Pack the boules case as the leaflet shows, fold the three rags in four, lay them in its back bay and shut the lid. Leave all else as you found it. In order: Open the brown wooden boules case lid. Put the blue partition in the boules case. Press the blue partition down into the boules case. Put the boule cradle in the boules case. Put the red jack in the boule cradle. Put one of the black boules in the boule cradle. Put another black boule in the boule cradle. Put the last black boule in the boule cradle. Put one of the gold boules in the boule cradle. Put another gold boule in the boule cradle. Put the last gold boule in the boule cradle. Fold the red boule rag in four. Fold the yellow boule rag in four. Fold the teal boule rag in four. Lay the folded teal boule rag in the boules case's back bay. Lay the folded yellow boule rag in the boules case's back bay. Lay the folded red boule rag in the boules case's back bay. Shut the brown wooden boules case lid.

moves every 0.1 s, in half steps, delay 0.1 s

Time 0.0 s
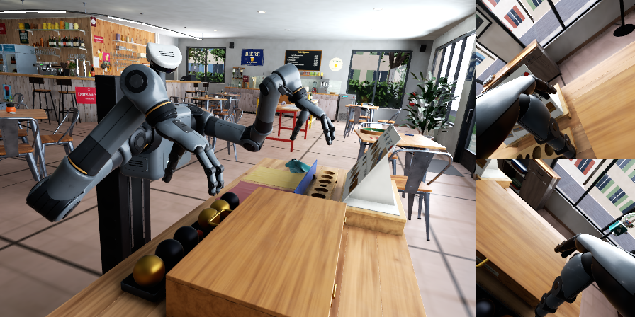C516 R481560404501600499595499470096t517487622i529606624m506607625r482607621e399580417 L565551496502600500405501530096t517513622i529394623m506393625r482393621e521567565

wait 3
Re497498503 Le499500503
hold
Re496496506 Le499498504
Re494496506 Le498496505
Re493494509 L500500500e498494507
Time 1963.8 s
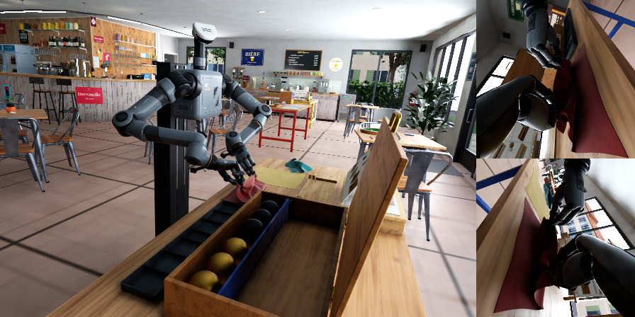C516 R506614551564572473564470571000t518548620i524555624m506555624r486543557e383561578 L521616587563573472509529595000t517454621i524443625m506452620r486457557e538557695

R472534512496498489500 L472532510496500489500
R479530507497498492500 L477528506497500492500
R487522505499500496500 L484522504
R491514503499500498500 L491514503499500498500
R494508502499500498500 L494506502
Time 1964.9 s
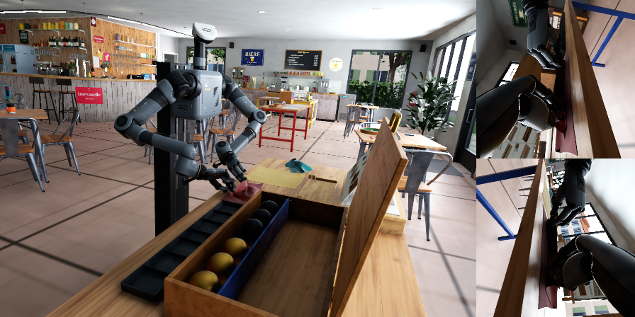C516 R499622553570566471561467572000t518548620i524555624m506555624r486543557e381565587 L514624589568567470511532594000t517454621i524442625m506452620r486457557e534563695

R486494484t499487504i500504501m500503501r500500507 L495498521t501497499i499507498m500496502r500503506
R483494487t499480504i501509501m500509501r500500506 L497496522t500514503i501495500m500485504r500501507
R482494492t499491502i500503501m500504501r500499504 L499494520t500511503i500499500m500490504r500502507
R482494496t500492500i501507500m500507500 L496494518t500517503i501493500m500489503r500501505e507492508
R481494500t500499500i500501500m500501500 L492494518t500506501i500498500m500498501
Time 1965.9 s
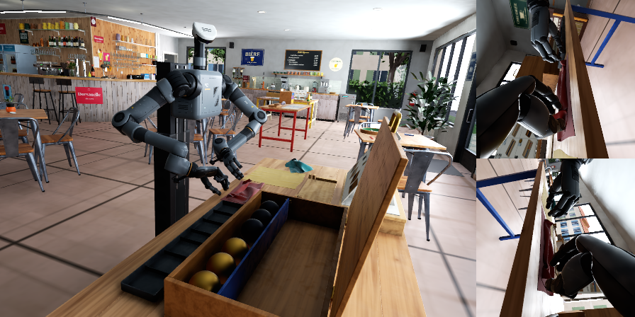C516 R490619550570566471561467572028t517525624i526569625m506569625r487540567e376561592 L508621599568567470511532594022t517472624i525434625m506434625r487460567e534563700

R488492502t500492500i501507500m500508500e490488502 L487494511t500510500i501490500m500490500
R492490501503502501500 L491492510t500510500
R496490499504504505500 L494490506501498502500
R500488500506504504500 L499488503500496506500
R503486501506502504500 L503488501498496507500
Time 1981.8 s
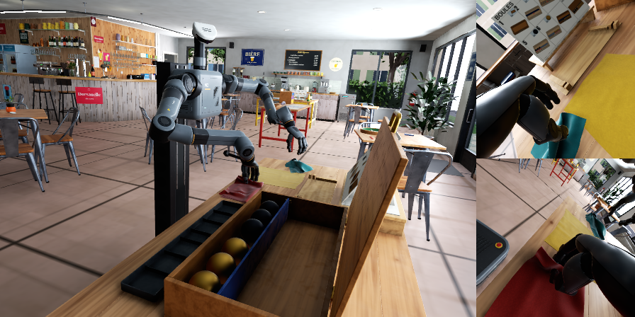C516 R520625595502600501540498592002t519545617i525560622m506566622r486568621e430559547 L585599655501600500428501569044t517484623i526423625m506423625r485423621e538518752

R495502493t500499502i500496500m500497501r501494500
R495504493t500497502i500497500r500495500
Rt499496502i500498500m500499501r500496500
R497504492t499495503i500499501r500497500
R497504492t500497501r500498500
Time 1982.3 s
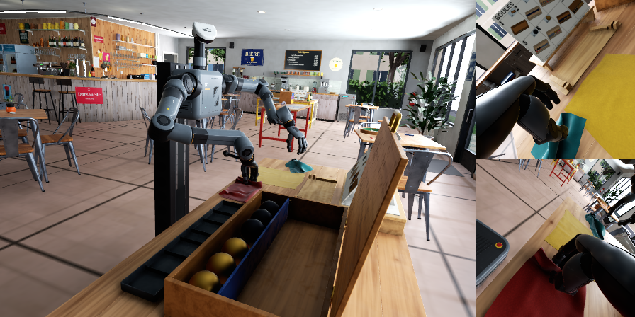C516 R520625594502600501540498592004t518540620i525559623m506562623r486560621e429558547 L585599655501600500428501569044t517484623i526423625m506423625r485423621e538518752

R495506491t500505499i500496499m500497500r500498500
R495506491t501509497i499493498m500496499r500498500
R495506491t502516494i499490496m500494498r500498500
R497506492t503519492i499488496m500494498r500498500
R497506491t504525487i499484493m500492497
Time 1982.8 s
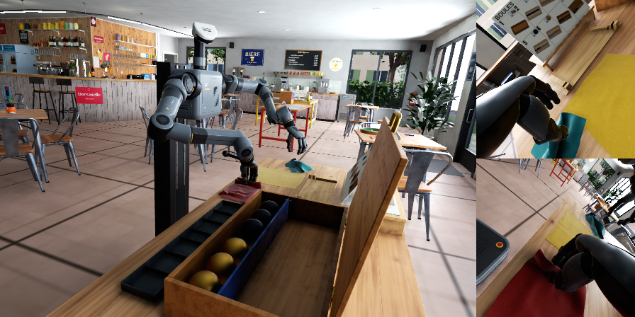C516 R519625592502600501540498592000t517541621i524557623m506559623r487557621e428557547 L585599655501600500428501569044t517484623i526423625m506423625r485423621e538518752

R495506491t504526487i499482493m500492497r500498500
R495506491499500503500t504526486m500491497
R495506491i498481492r500498500
R495508493t504527485i498480491m500490496r500498500
hold
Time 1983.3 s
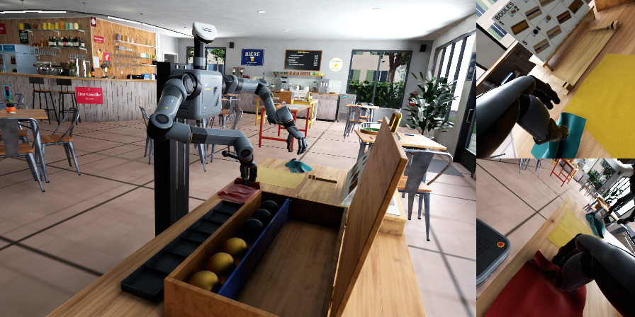C516 R518625591502600501540498592000t518542621i524558624m506558624r487554621e428557546 L585599655501600500428501569044t517484623i526423625m506423625r485423621e538518752

Rt504528485
hold
R497506497r500499500
R497502497m500490496
R496494495
R498482494i498479491
R500472494
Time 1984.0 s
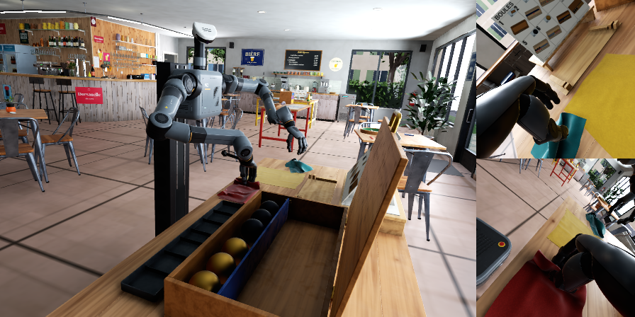C516 R518623590501600501540499592000t517542621i524557624m506557624r487553621e427555546 L585599655501600500428501569044t517484623i526423625m506423625r485423621e538518752

R498470488504500499500
R493474481508500497500t504529485m500490496r500499500
R491478476511500496500
R490480474511500496500
R490482474511500496500i498478490
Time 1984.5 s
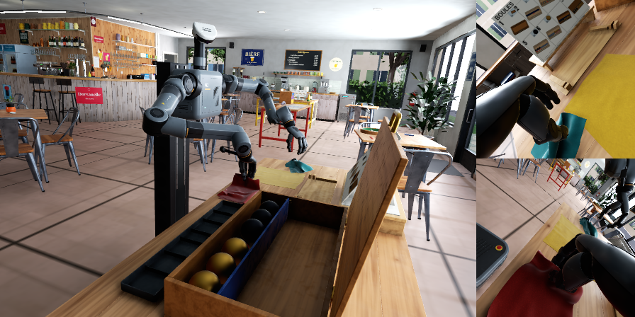C516 R516616585504600508540491591000t517542621i524557624m506557624r487552621e423551544 L585599655501600500428501569044t517484623i526423625m506423625r485423621e538518752

R492484477509500497500
R494488483508500497500
R496492489t504530484m500489495r500499500
R498496494502500499500
hold
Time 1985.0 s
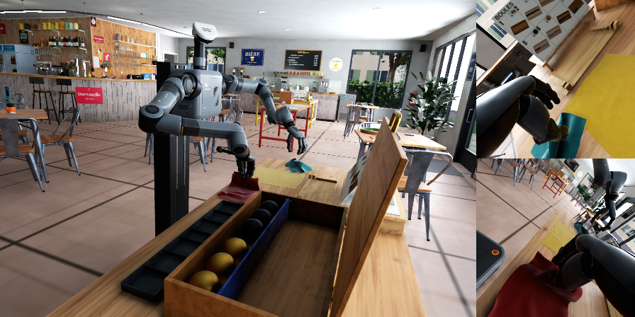C516 R515613581507599513540485591000t517542622i524557625m506557624r487551621e420549543 L585599655501600500428501569044t517484623i526423625m506423625r485423621e538518752

hold
R498500494502500499500
R495498487504500499500
R491494476506500498500
R489490470508500497500
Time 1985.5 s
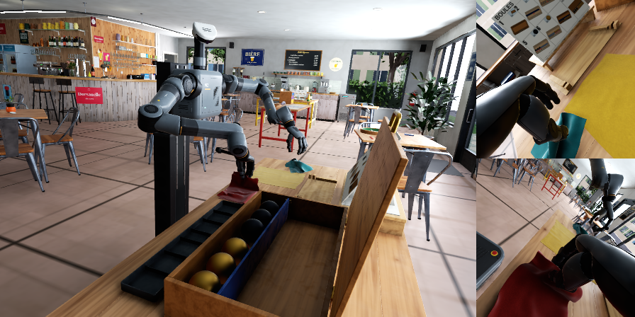C516 R514613579508598516540482590000t517542622i524557625m506557624r487551621e419548543 L585599655501600500428501569044t517484623i526423625m506423625r485423621e538518752

R487488464509500495500
R486490462509498497500
R488496462506500498500
R488504462504500499500
R485510465500500500500
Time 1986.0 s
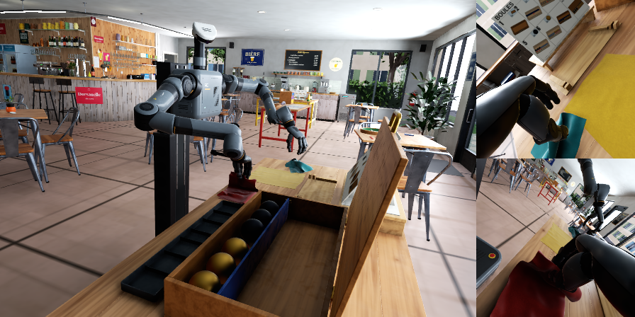C516 R511611569511597522539476589000t517542622i524557625m506557624r487551621e416547544 L585599655501600500428501569044t517484623i526423625m506423625r485423621e538518752

R487514469
R487518471497500503500e501496497
R489520470495500504500e505496496
R492520471492500503500e503496497
R492520477491500503500
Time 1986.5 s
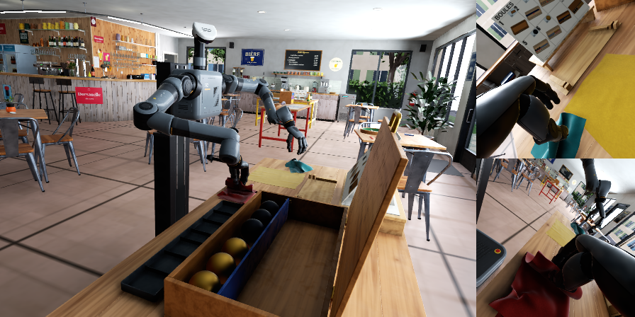C516 R507616561509598519539479590000t517542622i524557625m506557624r487551621e415546543 L585599655501600500428501569044t517484623i526423625m506423625r485423621e538518752

R494520483489500504500
R495520487487500505500
R497518491489500504500
R497514492491500503500
R498510494492500503500
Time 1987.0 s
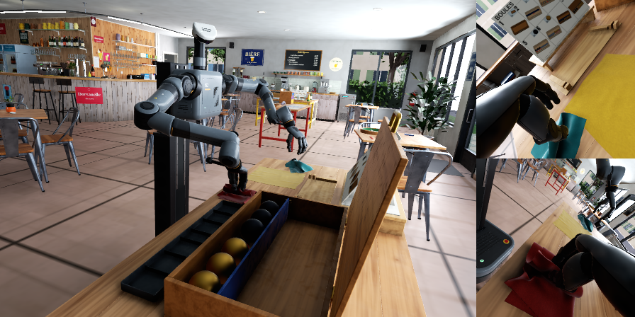C516 R506621557505599509540490591000t517542622i524557625m506557624r487551621e416546543 L585599655501600500428501569044t517484623i526423625m506423625r485423621e538518752

R499506496
R499502498498500501500
hold
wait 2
R497502499498500501500t504527486i498480491m500490495
R496504495494500502500t502514495i499488496m500495498r500504500
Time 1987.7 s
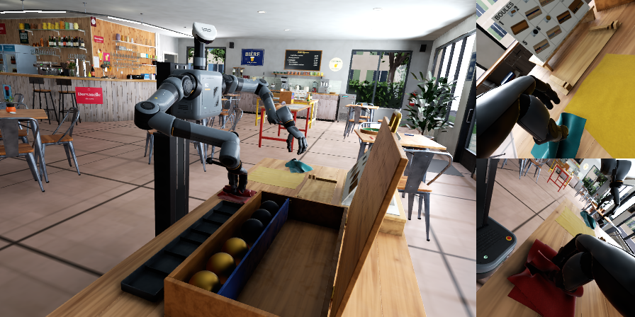C516 R506622556504600507540492591000t517542622i524557625m506557624r487551621e416546543 L585599655501600500428501569044t517484623i526423625m506423625r485423621e538518752

R495504493494500502500t500495501i500501500m500503500r499508500
R498502494494500502500t500493502i500502500m500502500
R498502494495500504500t500486502i501509500m500508500r499508499
R497502492494500502500t500486501i501510500m500509500r499509499
R496502489496500501500t500491500m500507500r499508500
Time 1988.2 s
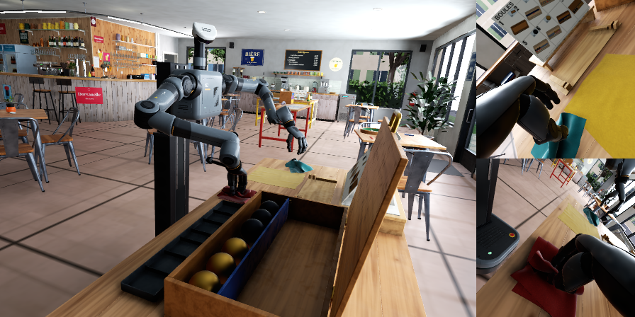C516 R505623554502600502540498592015t517532624i525563625m506563624r486561621e417545542 L585599655501600500428501569044t517484623i526423625m506423625r485423621e538518752

R495500485496500501500t500497500i500503500
R493498481496500501500
R491500480496500501500
R491500480496500501500
R490500478496500501500
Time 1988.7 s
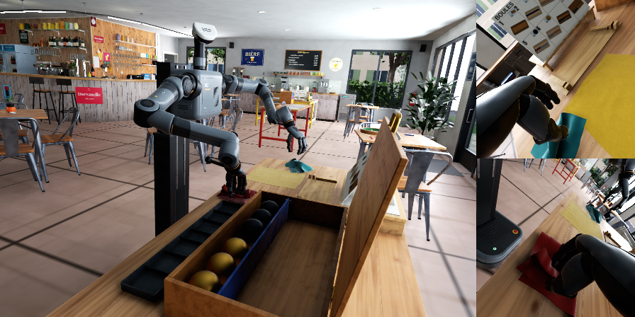C516 R503623550501600498540501592025t517526624i525568625m506568624r486567621e416543542 L585599655501600500428501569044t517484623i526423625m506423625r485423621e538518752

R490498478496500501500
R490498478496500501500
R490498478496500501500
R491498480495500504500
R491492482495500504500
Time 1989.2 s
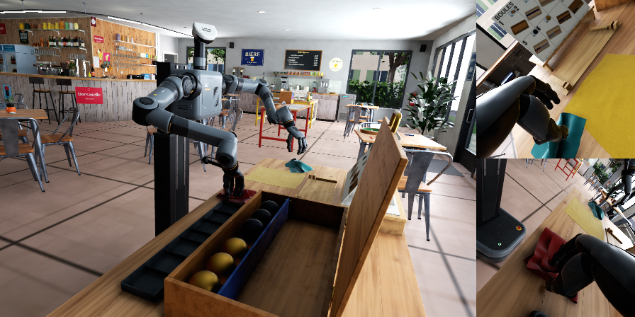C516 R500623544499600495540505591025t517526624i525568625m506568624r486567621e415541541 L585599655501600500428501569044t517484623i526423625m506423625r485423621e538518752

R493486486492500503500
R493484486492500503500
R495482487492500503500
R497482491496502501500
R499484496498504501500
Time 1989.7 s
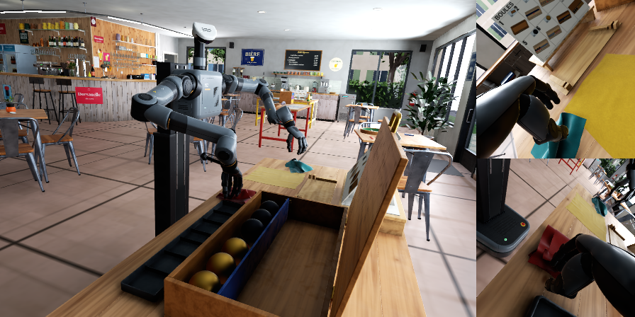C516 R499619540497599489540512591025t517526624i525568625m506568624r486567621e414537540 L585599655501600500428501569044t517484623i526423625m506423625r485423621e538518752

R500484500502506499500
R501482502502508499500
R501482504501508497500
R501482504503508497500e493480498
R503480503504508499500
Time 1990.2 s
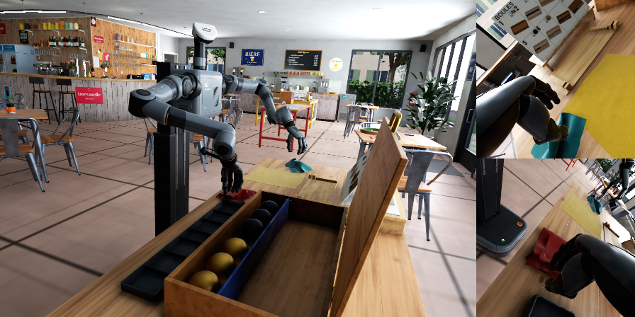C516 R499614540497599490546510588025t517526624i525568625m506568624r486567621e412533540 L585599655501600500428501569044t517484623i526423625m506423625r485423621e538518752

R503480501504508499500
R501480502503508497500
R499480503501508497500
R501484504502506499500
R501486504504506499500
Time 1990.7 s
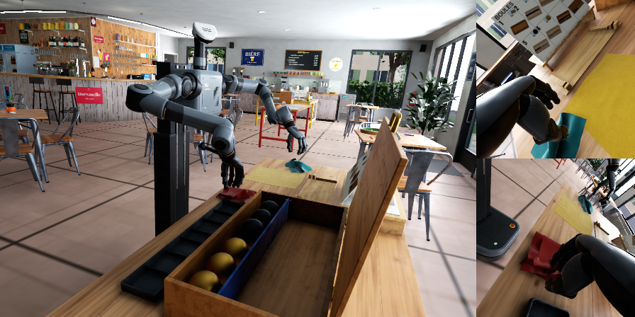C516 R499609541498600492552508585025t517526624i525568625m506568624r486567621e410529540 L585599655501600500428501569044t517484623i526423625m506423625r485423621e538518752

R503488501
R500494500500504500500
R500498500500502500500
hold
hold
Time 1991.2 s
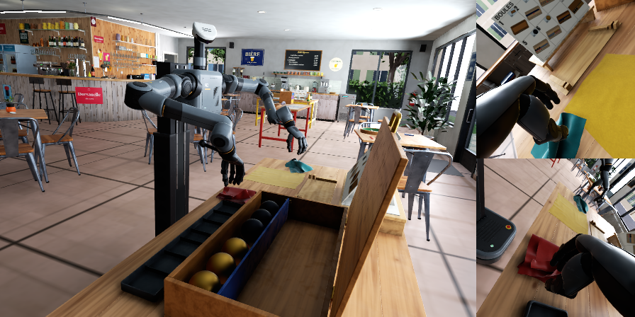C516 R499607541499600494555506583025t517526624i525568625m506568624r486567621e410527540 L585599655501600500428501569044t517484623i526423625m506423625r485423621e538518752

R505502507502498499500t500501500i500499500m500499500r500499500
R512504515502496499500t500503500i500497500m500498500r500497500
R521504522502494499500t500505499i500498500m500499500
R530504530502492499500t501512497i500494498m500498499r500496500
R534506535504490499500t500503500i500497500m500496500
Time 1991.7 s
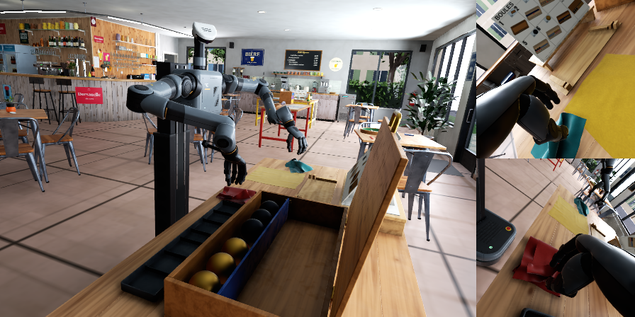C516 R504608545499600495552504586017t517532623i525564624m506566624r486564621e412532540 L585599655501600500428501569044t517484623i526423625m506423625r485423621e538518752

R536508536504490499500t500506498i500496499m500498499r500496500
R536508536504490499500t499496501i500501501m500500501r500498500
R534506536504490499500t499501501i500497501m500496501r500496500
R534508535506490498500m500496501
R531512533504490499500t500503501i500495500m500495500r500497500
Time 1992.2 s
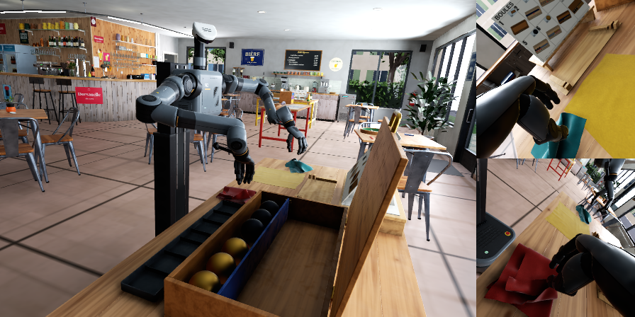C516 R513610555501600499543500590010t517534623i525560625m506561625r486559621e421541540 L585599655501600500428501569044t517484623i526423625m506423625r485423621e538518752

R521524524502492499500t501506499i500495499m500497499
R512534515t502514495i499491497m500495498
R505542507t499500500i500499500m500498500
R500542500t499496502i500502501
R498532501t500495502i500503501
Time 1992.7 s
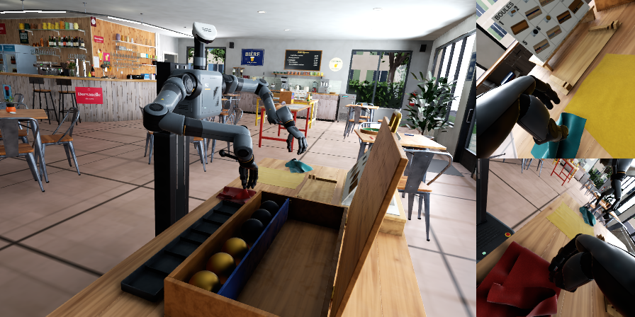C516 R516619559501600500540499592001t517539623i524556624m506557624r486557621e426548542 L585599655501600500428501569044t517484623i526423625m506423625r485423621e538518752

R497522499
R497512492t500499500
R495504485
R493502479
R491502476
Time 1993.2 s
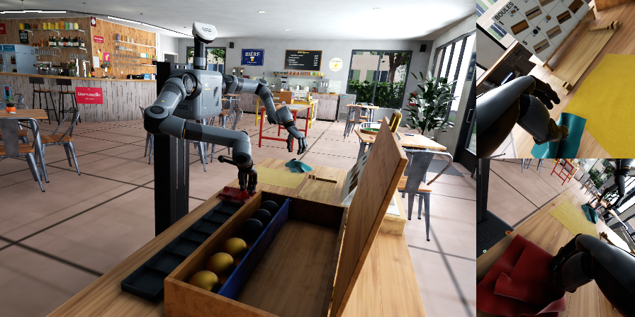C516 R515622556501600500540499592004t517536624i524557625m506557625r486557621e425549542 L585599655501600500428501569044t517484623i526423625m506423625r485423621e538518752

R492500473
R492500471
R490500474
R489500476
R489500476e499492496
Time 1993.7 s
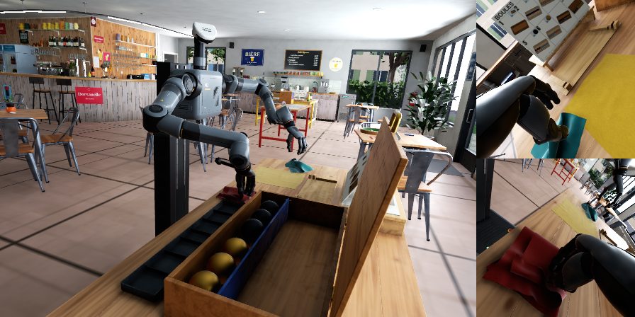C516 R513623549501600500540499592004t517536624i524557625m506557625r486557621e425548542 L585599655501600500428501569044t517484623i526423625m506423625r485423621e538518752

R491502476e499492496
R493502475e501494497
R495500474
R492500473
R490500474
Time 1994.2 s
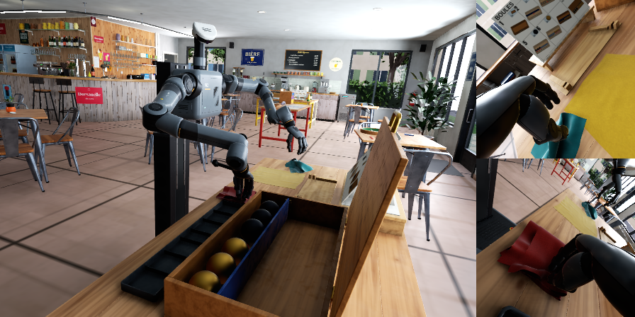C516 R511623542501600500540499592004t517536624i524557625m506557625r486557621e425547541 L585599655501600500428501569044t517484623i526423625m506423625r485423621e538518752

R490500474
R490500474
R491498476
R494492479t500499500i500501500m500501500r500501500
R500486487500504500500
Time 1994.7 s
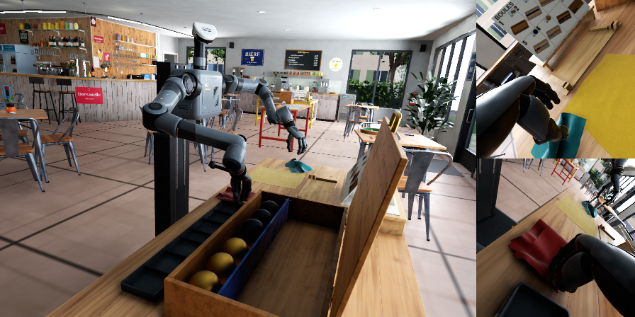C516 R509622535501600500540499592005t517536624i524557625m506557625r486558621e425546541 L585599655501600500428501569044t517484623i526423625m506423625r485423621e538518752

R504480492500508500500t500498500i500502500m500502500r500502500
R505476496500508500500
R506474498500508500500t500498500i500502500m500502500r500502500
R506476498500508500500
R506476500500508500500m500502500
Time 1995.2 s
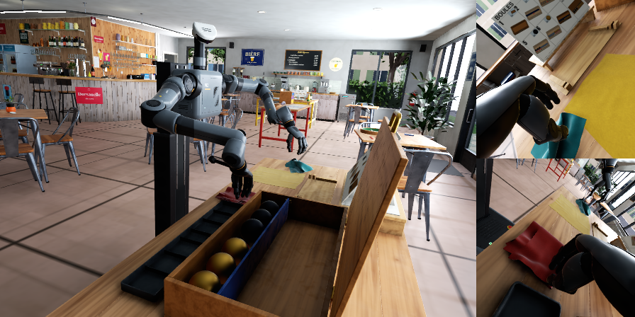C516 R510616534501600500547499589010t517534624i525560625m506560625r486560621e423543540 L585599655501600500428501569044t517484623i526423625m506423625r485423621e538518752

R507478502500508500500t500499500i500501500r500501500
R508480504500508500500t500499500i500501500r500501500
R511482507502510499500i500501500m500501500r500501500
R511482507500510500500t500498500i500501500m500501500r500502500
R509482507500510500500i500501500m500501500r500501500
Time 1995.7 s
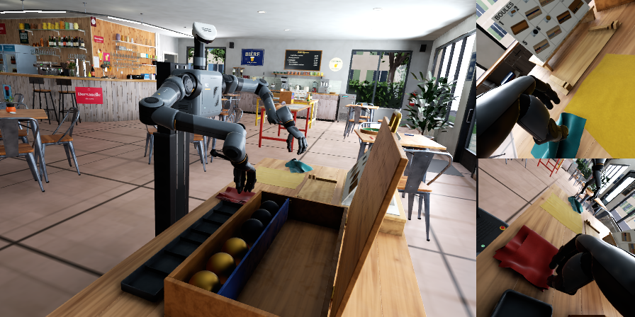C516 R512611535501600500554499584013t516532624i525561625m506561625r486562621e422540540 L585599655501600500428501569044t517484623i526423625m506423625r485423621e538518752

R507482508500510500500i500502500m500501500r500501500
R507484508500510500500m500501500r500501500
R509484507500508500500t500499500m500502500
R510484505499508498500m500501500r500501500
R510482505499510498500t500498500i500501500m500501500r500501500e496482495
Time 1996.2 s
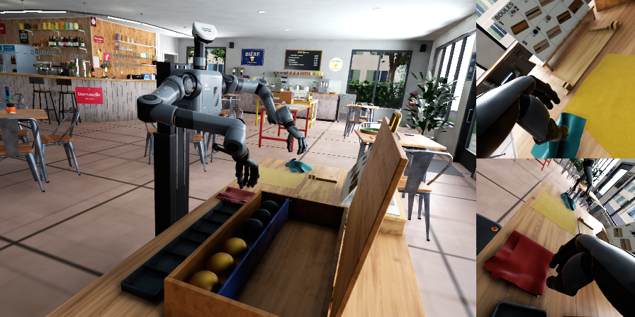C516 R515606537502600500561499579016t516531624i525563625m506563625r486563621e420538539 L585599655501600500428501569044t517484623i526423625m506423625r485423621e538518752

R508482505500510500500m500501500r500501500
R509482507500510500500i500501500r500502500
R509484507502508499500i500501500m500501500r500501500
R508486504502508499500
R505488502500506500500
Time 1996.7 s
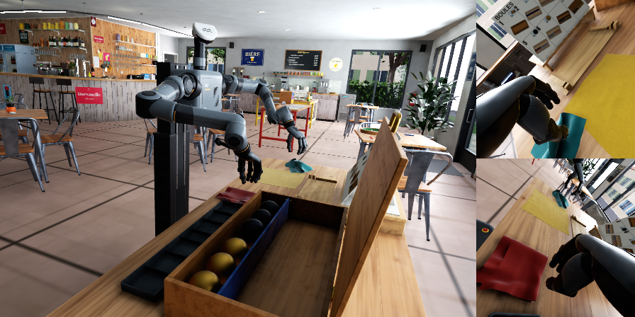C516 R517602538502600500567499574019t516529624i525565625m506565625r486565621e419535539 L585599655501600500428501569044t517484623i526423625m506423625r485423621e538518752

R503492501500504500500
R500496500500502500500
hold
hold
R507500512500504500500t501498500i500502500m500502500r500502500
R511500526500510500500
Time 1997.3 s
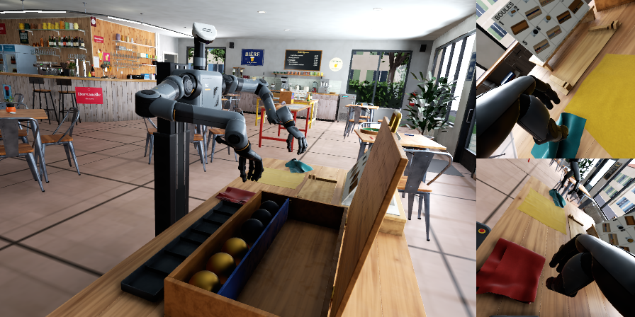C516 R518601538502600500569499572019t516529624i525565625m506565625r486565621e419534538 L585599655501600500428501569044t517484623i526423625m506423625r485423621e538518752

R519500542500518500500t500494500i501506500m500506500r499506500
R524502555500524500500t500498500i500502500m500502500r500502500
R529502562500526500500t500494500i501506500m500506500r499506500
R532500565500528500500t500498500i500501500m500501500r500501500
R535500566499530498500t500493500i501506500m500506500r499506500
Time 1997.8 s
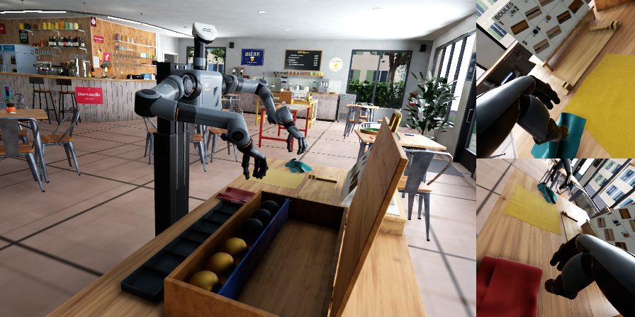C516 R524601551501600500582499558031t517523624i526571625m506571625r485571621e419534538 L585599655501600500428501569044t517484623i526423625m506423625r485423621e538518752

R535500568499530498500t500498500i500501500m500501500r500501500
R536498570499530498500t500494500i501506500m500506500r499506500
R535500573500530500500t500499500i500501500m500501500r500501500
R533502573500528500500t500494500i501506500m500506500r499506500
R532504571499528498500t500498500i500501500m500501500r500501500
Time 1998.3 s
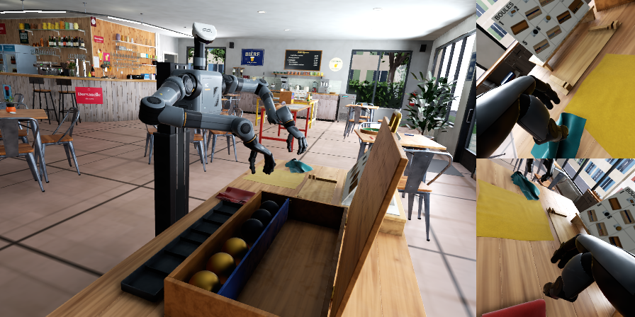C516 R533601570500600499594500533041t517518624i526576625m506576625r485576621e425546541 L585599655501600500428501569044t517484623i526423625m506423625r485423621e538518752

R533510569499530498500t500493500i501506500m500506500r499506500
R531518568501530497500t500498500i500501500m500501500r500501500
R530524566501528497500t500494500i501506500m500506500r499506500
R530530566499528498500t500499500i500502500m500502500r500502500
R531530569499530498500t500494500i501507500m500507500r499507500
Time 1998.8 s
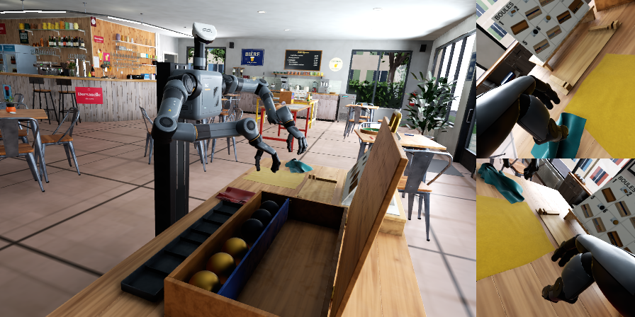C516 R542606588501600499600499507054t517511624i527582625m506582625r484582621e435565551 L585599655501600500428501569044t517484623i526423625m506423625r485423621e538518752

R530528572499530498500t500498500i500502500m500502500r500502500
R524528568499528498500t500493500i501506500m500507500r499506500
R519534559499526498500t500489500i501510500m500510500r499510500
R512542540499516498500t500484500i501514500m500515500r499513500
R507548521t500487499m500512499r499511499
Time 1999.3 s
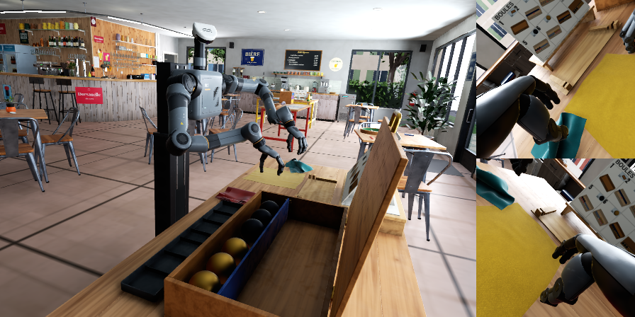C516 R549614605502600499598498481076t516501624i528593625m506593625r483593622e445578567 L585599655501600500428501569044t517484623i526423625m506423625r485423621e538518752

R503550508i500505500r499508499
R501544502500500500500i500503500m500503500
R500534500r500502500
R501520497
hold
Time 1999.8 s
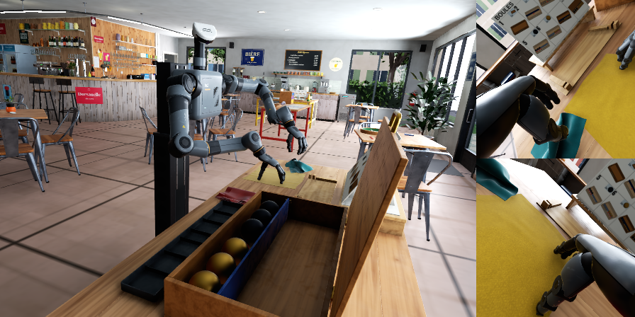C516 R550625607502600498598497480095t516490623i529601625m506603625r482603621e444580569 L585599655501600500428501569044t517484623i526423625m506423625r485423621e538518752

R499508498
Rt501501500
hold
Rt501502501
R497506492
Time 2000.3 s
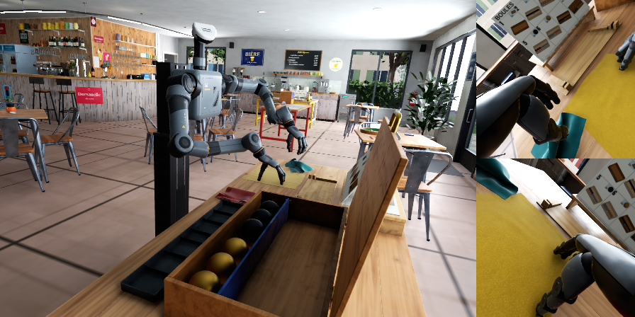C516 R550625607503600498598497480096t516489622i529601625m506602625r482603621e444580569 L585599655501600500428501569044t517484623i526423625m506423625r485423621e538518752

R495506487m500501500
R492506477
R487506471t500502501e485488482
R486506467
R483506466t499502500
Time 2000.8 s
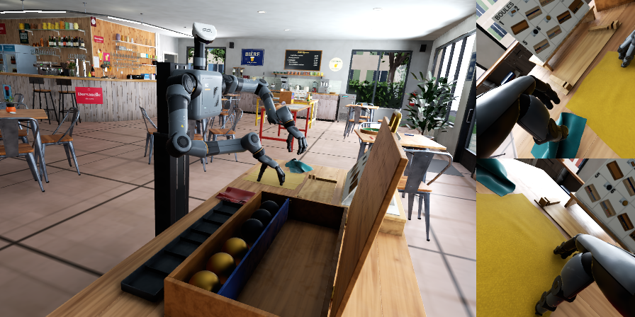C516 R548625602503600498598497480095t518491623i529601625m506603624r482603621e441578566 L585599655501600500428501569044t517484623i526423625m506423625r485423621e538518752

R483506464
R483506464
R485506463m500499500
R485506465t498500500
R486506467
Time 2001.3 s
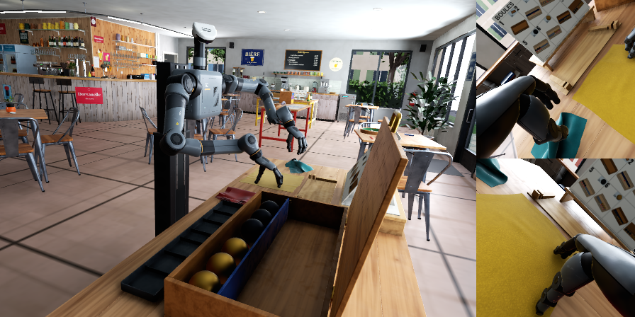C516 R544625594503600498598497480094t518492623i529601625m506603624r482603621e435575562 L585599655501600499428501569044t517484623i526423625m506423625r485423621e538518752

R484506468
R483506466i500502499
R485506463i500503499
R486506467
R485506471
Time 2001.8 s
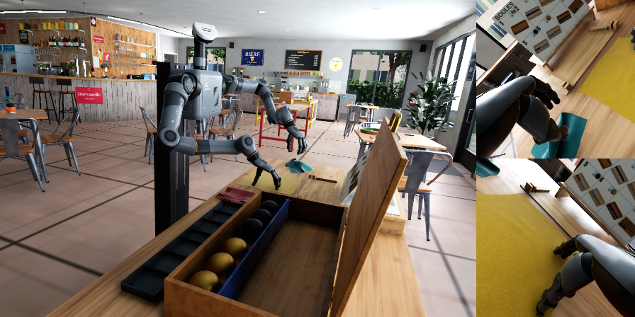C516 R541625586503600498598497480094t517491623i529601625m506603624r482603621e430572558 L585599655501600499428501569044t517484623i526423625m506423625r485423621e538518752

R490506478m500500501e489486487
R494506483i500501500
R496506489t499499499m500499501
Rt500498499
Rt500496498
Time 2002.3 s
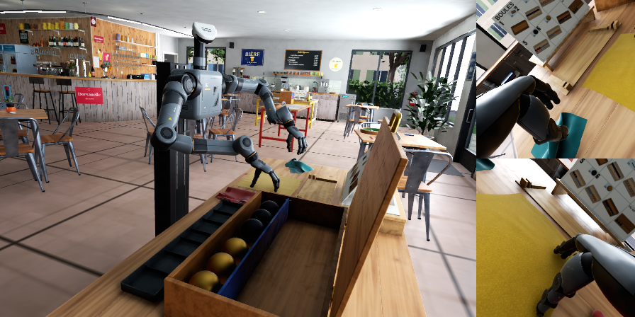C516 R539625582503600498598497480096t516491622i529602625m506603625r482603621e429570557 L585599655501600500428501569044t517484623i526423625m506423625r485423621e538518752

Rt500496498
R497504497t500499500m500501500r500499500 L501500497
R497498499t501502502i500499500m500499500 L500502487500498500500
R499488498t501505502i500498500m500497500r500498500 L497504475
R506474498t501508503i500497501m500498500r500495500 L494506460500496500500
R510466498t500518504i499491502m500496500r500495500 L492506448500494500500
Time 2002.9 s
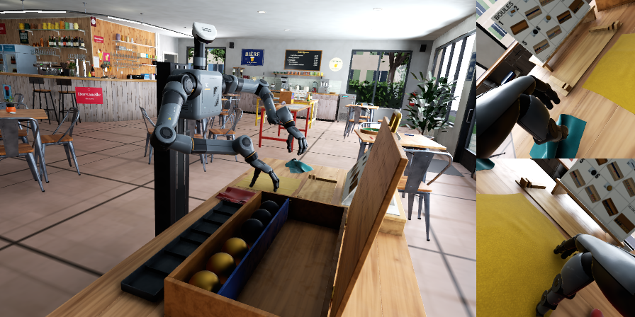C516 R539624581503600498598497480094t517491623i529601625m506602625r483601621e429569556 L584600651501600500427501568044t517484623i526423625m506423625r485423621e540521749

R516468498t500530504i499483503m500492501 L490508444500492500500
R526474495t500498499i500499499m500496500r500496500 L492510441500492500500i500499500m500499500r500499500
R535484492t500490497i501505498m500496500r500495500 L491510439500494500500e522524449
R539494490t500489497i500504498m500496500r501494500 L491508439500494500500t500501500e521518448
R542498491501500502500t500502498i499494499m500496500r501494500 L492508441500492500500e518520449
